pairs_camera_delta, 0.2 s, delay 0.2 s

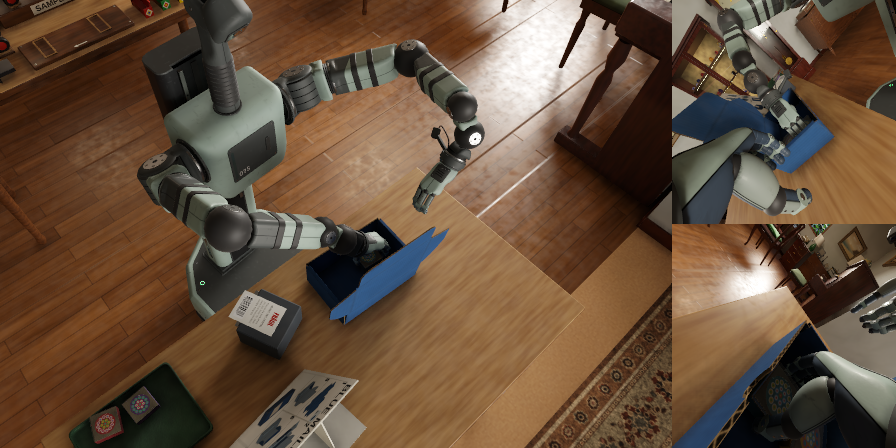R 84 83 1396, 1 59 81, 80 -49 35, 53, tips 14 6 105, 18 71 105, 2 71 105, -11 70 102. L 226 -61 1349, -7 59 80, 68 -56 47, 44, tips 13 -10 104, 18 -68 105, 4 -67 105, -11 -68 102. Base. Camera 2017, 1 -54 -84

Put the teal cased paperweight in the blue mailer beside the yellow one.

R: position x=+0 y=+1 z=+2 grip=+5 thumb thumb_x=+0 thumb_y=-3 thumb_z=+0 index index_x=+0 index_y=+2 index_z=+0 middle middle_x=+0 middle_y=+2 middle_z=+0 ring ring_x=+0 ring_y=+2 ring_z=+0 | L: position x=+0 y=+0 z=+0 rotation rx=+0.0 ry=+0.0 rz=+0.0 grip=-1 thumb thumb_x=+0 thumb_y=+1 thumb_z=+0 index index_x=+0 index_y=+0 index_z=+0 middle middle_x=+0 middle_y=+0 middle_z=+0 ring ring_x=+0 ring_y=-1 ring_z=+0 | base forward=+0 left=+0 turn_left=+0.0
